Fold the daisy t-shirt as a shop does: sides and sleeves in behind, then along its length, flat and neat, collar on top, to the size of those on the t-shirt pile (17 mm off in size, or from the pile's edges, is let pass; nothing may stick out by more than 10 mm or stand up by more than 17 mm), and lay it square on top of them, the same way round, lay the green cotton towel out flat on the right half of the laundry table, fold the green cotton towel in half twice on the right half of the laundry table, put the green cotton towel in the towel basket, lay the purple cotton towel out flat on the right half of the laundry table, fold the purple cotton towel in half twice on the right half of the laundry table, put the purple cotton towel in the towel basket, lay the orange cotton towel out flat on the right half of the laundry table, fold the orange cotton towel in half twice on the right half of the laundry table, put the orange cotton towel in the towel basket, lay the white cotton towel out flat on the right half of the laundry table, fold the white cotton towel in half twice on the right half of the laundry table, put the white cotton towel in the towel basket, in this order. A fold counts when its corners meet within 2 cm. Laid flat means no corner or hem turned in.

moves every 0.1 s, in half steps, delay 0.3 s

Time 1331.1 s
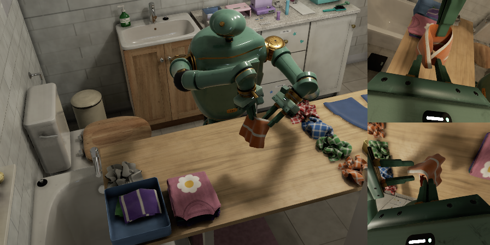C537 R550730550519598507422519441002e485702586 L564738552428565475467500595034e624747619

L501498502500500500496
hold
L500498500500500500496
hold
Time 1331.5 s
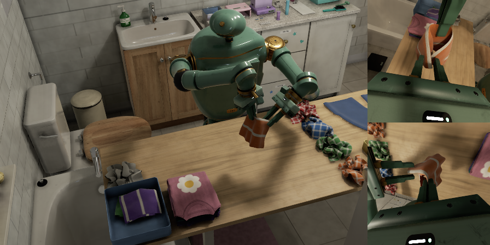C537 R550730550519598507422519441002e485702586 L564738552428565475467499595026e624747619

L499498502498500501496
hold
L501500502500500500496
hold
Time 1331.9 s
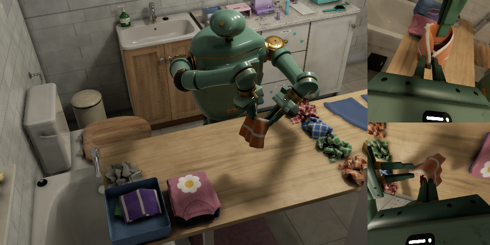C537 R550730550519598507422519441002e485702586 L564738552428565476467499595018e624747619

L500500500500500500497
L499498502
L499498502500500500497
hold
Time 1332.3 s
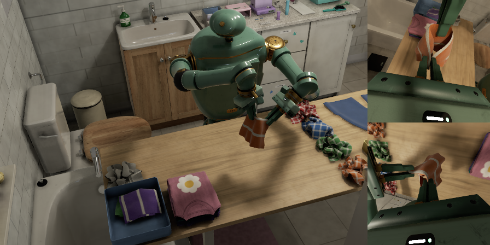C537 R550730550519598507422519441002e485702586 L564738552428564475467500595010e625747619

hold
hold
hold
L501498502500500500506
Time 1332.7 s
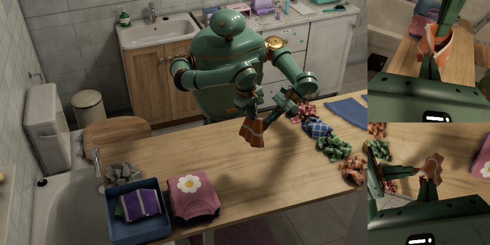C537 R550730550519598507422519441002e485702586 L564738552428564475467500595003e624747619

hold
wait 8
L502496501501500496500
L505494503504502491500
L507490504504502486500
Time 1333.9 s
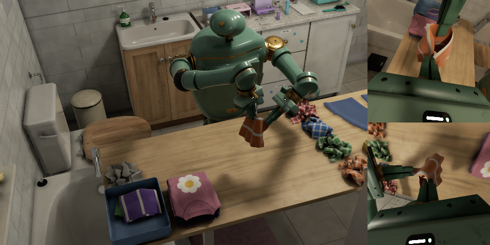C537 R550730550519598507422519441002e485702586 L564738552428564475467500595003e625747619

L509488502505502482500
L511484501507500479500
L511486503507500479500
L511486503507502479500
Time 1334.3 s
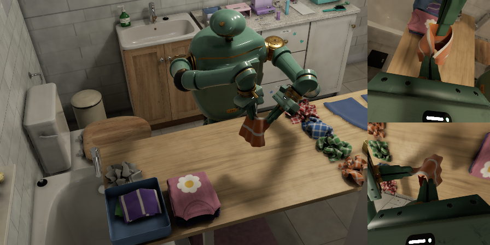C537 R550730550519598507422519441002e485702586 L566737553432570478468500595003e625743619

L511488503507502479500
L509486502507500479500
L509484502507500479500
L511482501507502479500
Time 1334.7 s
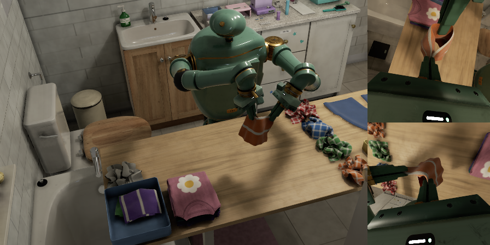C537 R550730550519598507422519441002e485702586 L568734553444581482469499595003e623733617

L511484501507502479500
L511484501506500478500
L509484502504500478500
L509486502503502482500
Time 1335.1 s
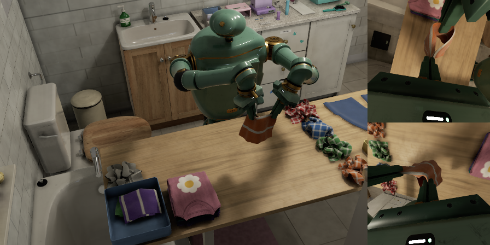C537 R550730550519598507422519441002e485702586 L570731553456589487470499595003e620723615

L504490501503502489500
L504494501
hold
hold
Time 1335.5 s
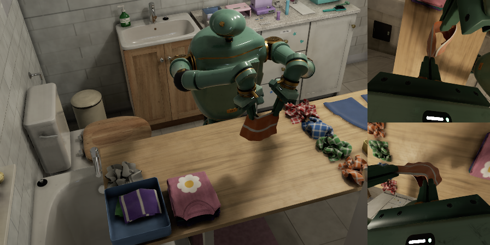C537 R550729551520598507422520440002e485702586 L572729553469595491471500596003e614714615

hold
hold
hold
hold
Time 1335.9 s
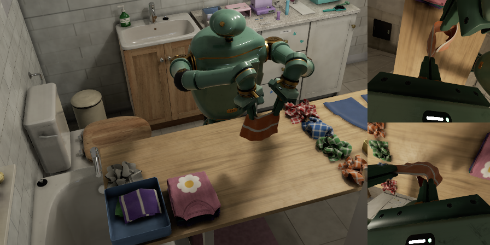C537 R550730551520598507422520440002e485703586 L572728553470595491471500596003e613712615

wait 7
L502500501
L505500503
L507498502
L509498504
L509498504
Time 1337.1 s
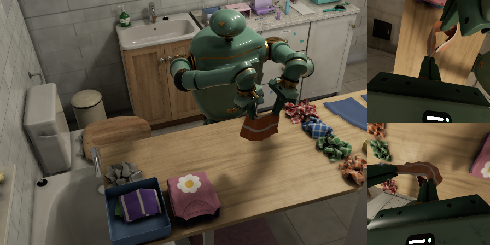C537 R550730551520598507422520440002e485703586 L572728552470595491471500596003e613712615

L509500504
L511498503
R498500499501502502509 L511498503
L511498503
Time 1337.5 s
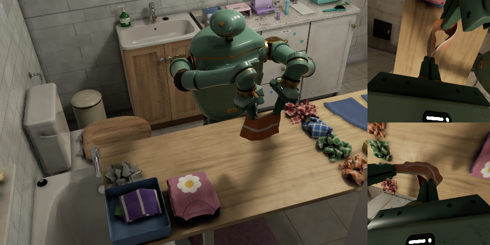C537 R550729551520598507422520440003e485703586 L573728553470595491471500596003e614713615

R496498499498502501509 L511500503
R496498501498500501500 L507500504
L505498503
hold
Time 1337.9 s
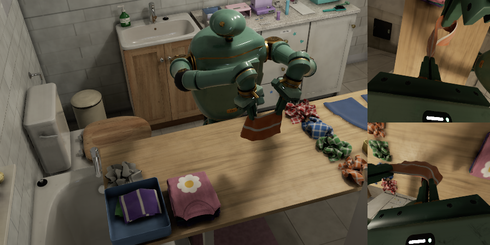C537 R550730550519598507422520441004e485702586 L575728553470595491471500596003e615713616

hold
hold
hold
hold
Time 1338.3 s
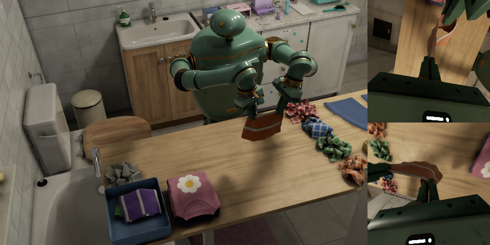C537 R550730551520598507422520440004e485702586 L576728553470595491471500596003e616713616

hold
hold
hold
hold
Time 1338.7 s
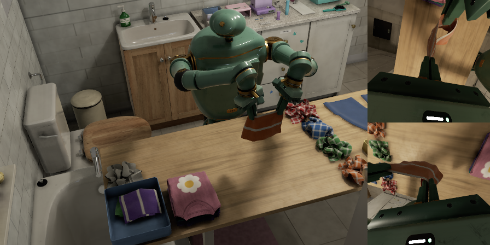C537 R550730551520598507422520440004e485702586 L576728553470595491471500596003e616713616

hold
hold
hold
hold
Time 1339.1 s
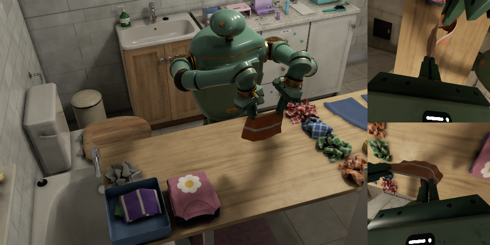C537 R550730551520598507422520440004e485702586 L576728553470595491471500596003e616713616

hold
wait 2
R496498501500500500506
hold
R496500499501502502506
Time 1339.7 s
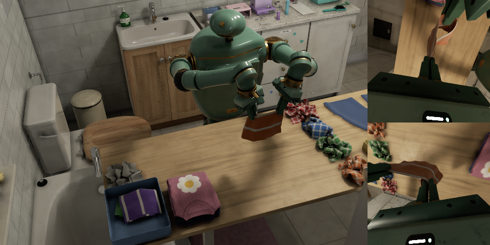C537 R550730551520598507422520440004e485702586 L576728553470595491471500596003e616713616

hold
hold
R496498499
hold
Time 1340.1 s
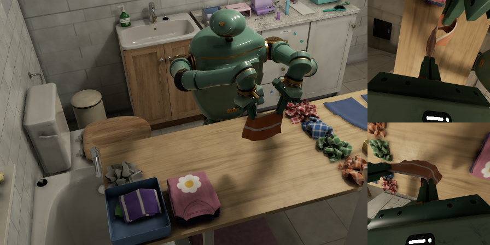C537 R551730551520598507422520441003e485703586 L576728553470595491471500596003e616713616

hold
hold
hold
hold
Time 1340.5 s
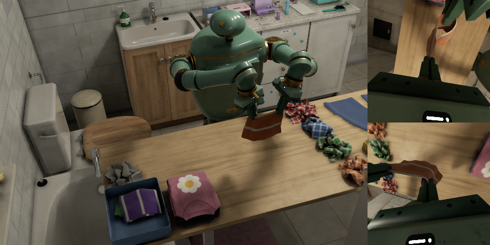C537 R551730551520598507422520441003e485702586 L576728553470595491471500596003e616713616

hold
hold
hold
R496498499496506501500 L499504502499498502500
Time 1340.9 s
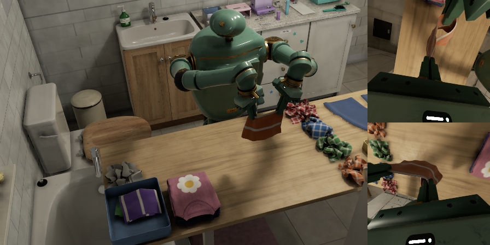C537 R551730551520598507422520441003e485702586 L576728553470595491471500596003e616713616

R496498501494512502500 L494508502498498507500
R496498501492518500500 L491510498497498511500
R498498501492522500500 L486512496494498516500
R498498501491524498500 L482514495493498519500
R501500502489524499500 L484514494493498521500
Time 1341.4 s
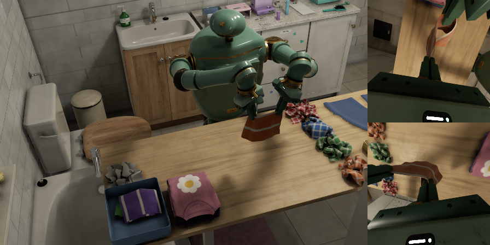C537 R550729551519598505420519443003e484702586 L575729553468594490470500596003e617715616

R501500502490522501500 L484512496495498520500e508546500
R501498502492522500500 L486512496495498518500
R499498502491524498500 L486512496494498516500
R499498502489524499500 L491510496494498516500
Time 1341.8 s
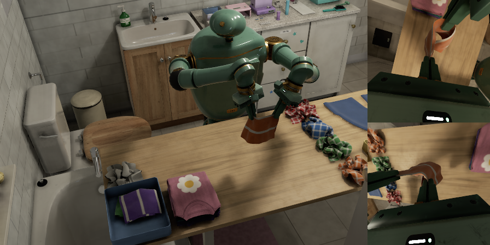C537 R550730550520598494411515457002e480701586 L572732552456589486469500595003e620722616

R501498502490522501500 L493508498496498514500
R500498500492522500500 L496508499495498512500
R500498500492522500500 L496508499496498509500
R500498500489524499500 L495506497496498509500
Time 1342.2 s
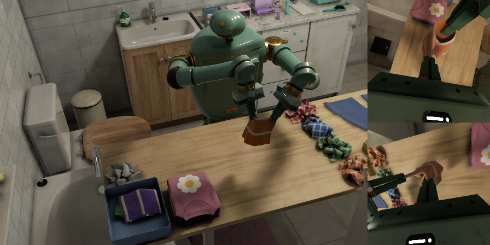C537 R550730551518597484405513471002e478699587 L569735551446582482468499595003e622731616

R501498502489524499500 L495506497496500509500
R499498502490524501500 L497506497496500509500
R499498502492522500500 L498506499496498509500
R499500502491524498500 L496506501496498509500
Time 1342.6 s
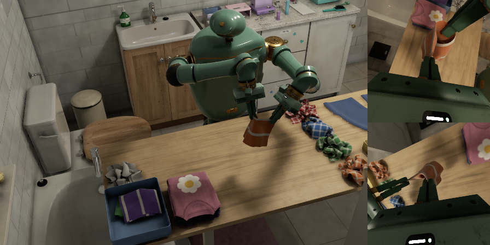C537 R550730550514596475401511487002e477697588 L568736550440577479466499594003e623736617

R501498502489524499500e505490505 L496506501496498509500
R501498502490522501500 L496504501496500509500
R501498502490522501500 L496504501496500509500
R500498500490524501500 L496506499496498509500
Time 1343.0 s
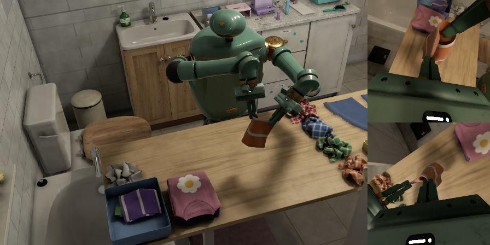C537 R550730551509594466401511504002e477694590 L568738549435572476466500594003e624741618

R500496500491524498500 L496506499496498509500
R498498501491522498500 L498504499496498509500
R498498501492518500500 L500504500496498507500
R498498501494512502500 L499504502497500505500
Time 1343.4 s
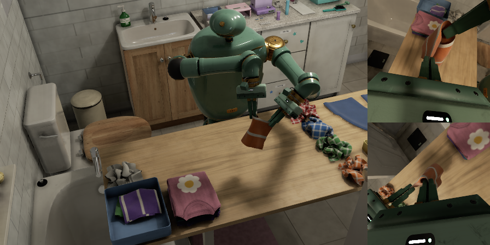C537 R550730550502591458403512520002e480691591 L567739549430566474465499594003e624745619

hold
R499498502
hold
hold
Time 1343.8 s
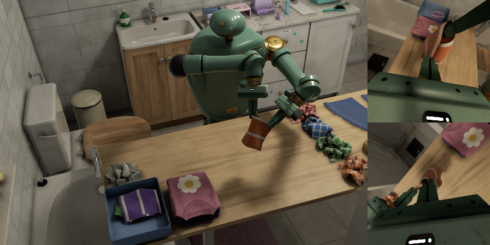C537 R550730550497589454406513532002e482688593 L566740549426562472464500593003e624749620

hold
hold
hold
hold
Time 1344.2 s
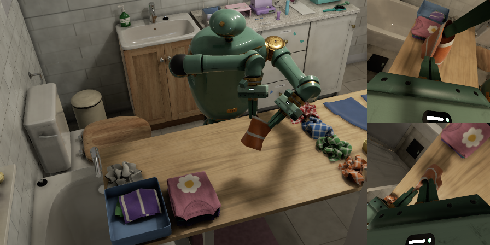C537 R550730550496588453406513532002e482688593 L566740549426562472465500594003e624749620

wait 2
R498498501496500501500 L501498498
R500498500492496502500 L502496493499500502500
R501498502488494503500 L504492491
R501498502487492504500 L503492489499500502500
R499496502485490504500 L503492487499500502500
R499496502485490504500 L503492487499498504500
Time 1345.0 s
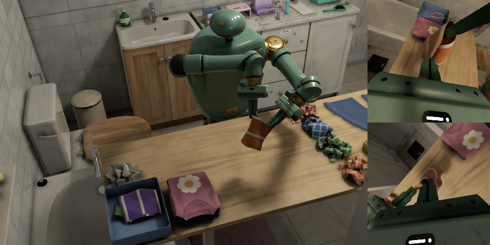C537 R550730550496587450406513530002e482688593 L567740548425561472465500594003e624749620

R501498502485492504500 L503490489
R501500502485492504500 L505490488497500503500
R501498502485490504500 L504492486497500503500
R499498502485492504500 L503494487499500504500
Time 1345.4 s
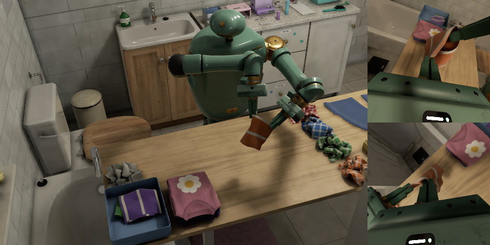C537 R550730550497580441403513522002e480688593 L567738545424559472464499593003e623747619

R498498501488494503500 L504494491
R498498501493496504500 L505496495498498501500
R499498502497498503500 L503498497498498501500
hold
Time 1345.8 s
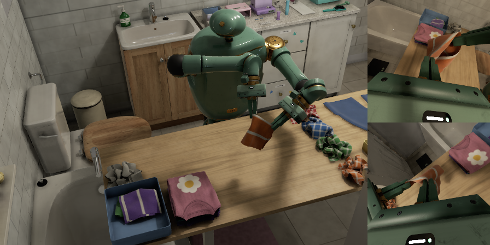C537 R550730550499573432402512515002e479688593 L568737542422556472465499594003e621745618

hold
hold
hold
hold
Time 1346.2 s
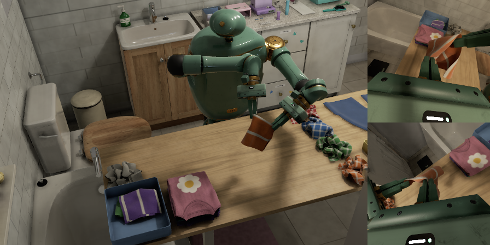C537 R550730550499572431401511513002e479688593 L568736541422556471465500594003e621745618

hold
hold
hold
hold
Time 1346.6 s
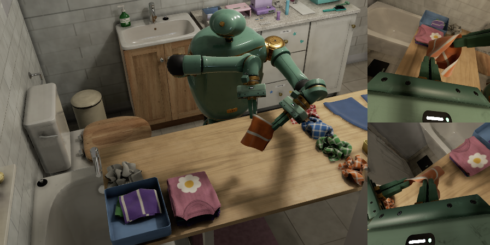C537 R550730550499572431401511513002e479688593 L568736541422556471465500594003e621745618

hold
hold
hold
hold
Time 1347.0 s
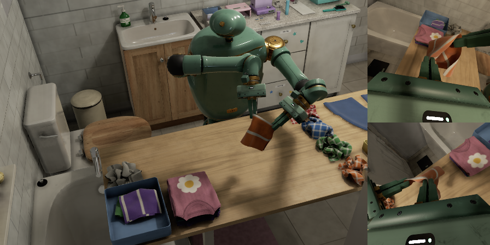C537 R550730550499572431401511513002e479688593 L568736541422556471465500594003e621745618

hold
hold
hold
hold
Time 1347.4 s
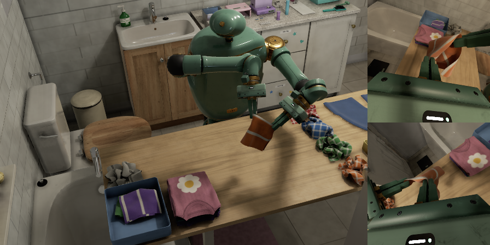C537 R550730550499572431401511513002e479688593 L568736541422556471465500594003e621745618

hold
hold
hold
R498498501501502498500 L501502502
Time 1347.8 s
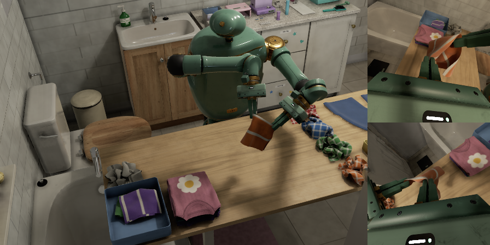C537 R550730550499572431401511513002e479688593 L568736541422556471465500594003e621745618

R498498501505504496500 L499504502
R499498502510506497500 L497506505
R501496502512508497500 L495508505
R501496502513508496500 L495510505
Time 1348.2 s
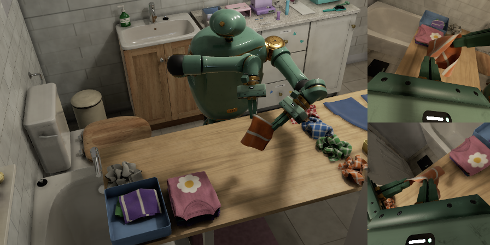C537 R550730550499573431402511513002e479688593 L568737541422556471465500594003e621745618

R499498502513508494500 L493508506
R499498502513508494500 L493508506
R499498502513508496500 L493510506
R499500502513508496500 L493508506
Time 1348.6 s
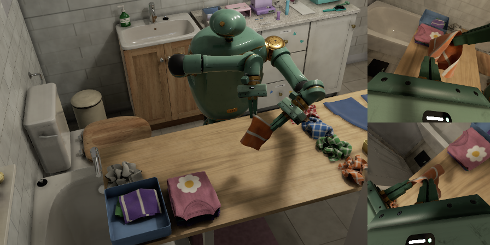C537 R551730550498579438403512520002e480688593 L567738542422556471464500593003e621747618

R499500502513508496500 L493506504
R498500501513508494500 L493506504
R498500501513508494500 L493508504
R501500502510506497500 L495506504
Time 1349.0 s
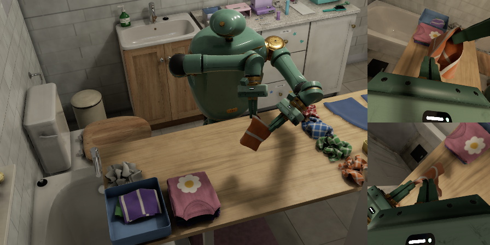C537 R550730550497584447405513527002e481688593 L565740543422556471464500593003e621749619

R501498502506504498500 L495502504
hold
R499498502
R499498502500500500500
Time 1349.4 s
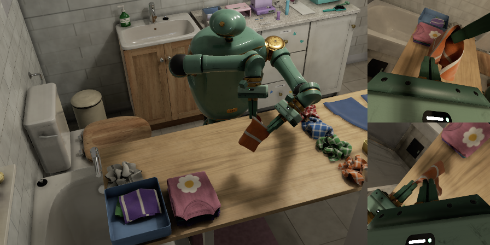C537 R550730550497589454406514533002e482688593 L564742544422556471464500593003e621751619

L501500502
hold
L501498502500500500527
L501498502
hold
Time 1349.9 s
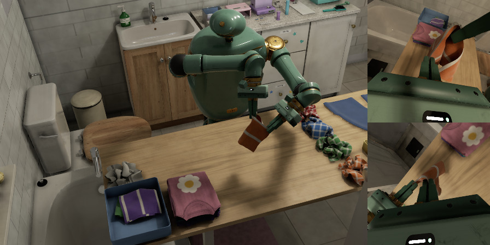C537 R550730550497589455407514533002e482688593 L564742544422556471464500593003e620751619

L503498503
L503496503
L505494503
L509492504
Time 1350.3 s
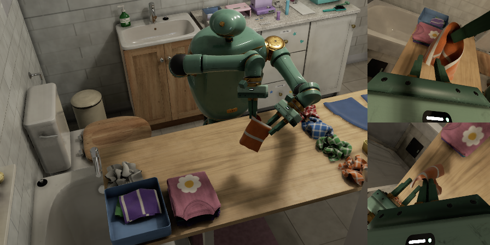C537 R550730550497589455407514533002e482688593 L564742544422556471465500593030e621751619

L517486508500498500500
L525480514500496500500
L528478517499496502500
L530476517
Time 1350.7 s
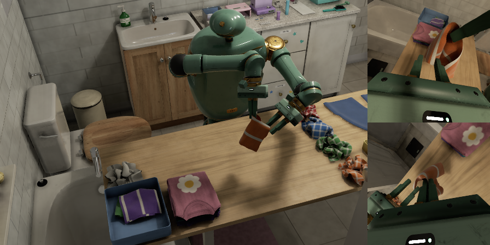C537 R550730550497589455407514533002e482688593 L565741544422556471464500593030e622751619

L528476517500498500500
L524474520500496500500
L518478528500492500500e522506511
L513480532500492500500
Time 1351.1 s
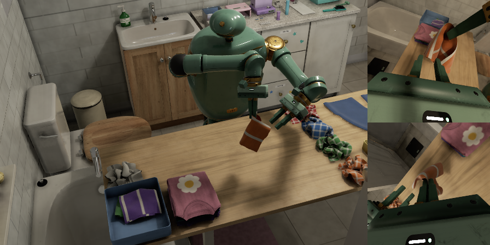C537 R550730550497589455407514533002e482688593 L571737547423555468462500592030e627750621

L508484535502490499500
L504484536502490499500
L500488531501494498500
L498494521499496498500
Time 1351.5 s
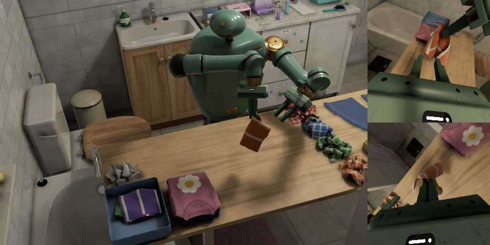C537 R550730550497589455407514533002e482688593 L576732552424555464457500590030e632751624

R500500500 L495498512500498500500
hold
hold
hold
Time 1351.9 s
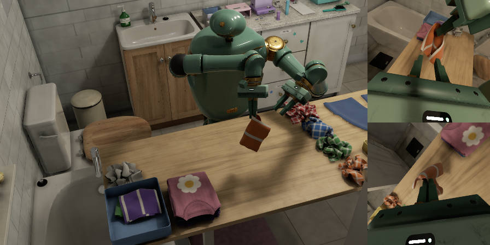C537 R550730551497589455407514533002e482688593 L576730559427556460452500588030e636751626

hold
hold
L501498502
hold
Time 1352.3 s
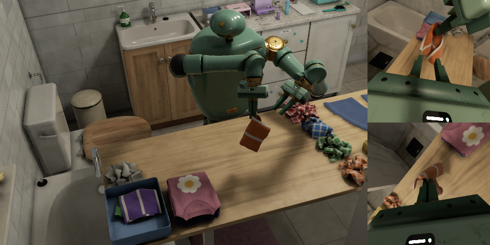C537 R550730550497589455407514533002e482688593 L576730559427556460452500588030e636751627

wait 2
L496500501500500500540
L492500502500500500540
L488502503500500500540
L488502503500500500540
